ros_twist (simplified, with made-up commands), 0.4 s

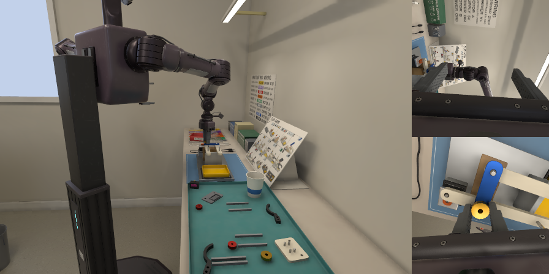R 527 -73 987, -1 1 -100, -34 -94 0, 28. L 429 305 1241, 71 -71 0, 0 0 100, 110. Base. Camera -413 -919 1349, 72 65 -26, 67 -74 2

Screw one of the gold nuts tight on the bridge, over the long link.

right_twist: {linear: {x: -0.001, y: -0.001, z: 0.000}, angular: {x: -0.03, y: 0.00, z: -2.15}}
right_gripper: {position: 0.022}
left_twist: {linear: {x: 0.000, y: 0.000, z: 0.000}, angular: {x: 0.00, y: 0.00, z: 0.00}}
left_gripper: {position: 0.110}
cmd_vel: {linear: {x: 0.000, y: 0.000}, angular: {z: 0.000}}
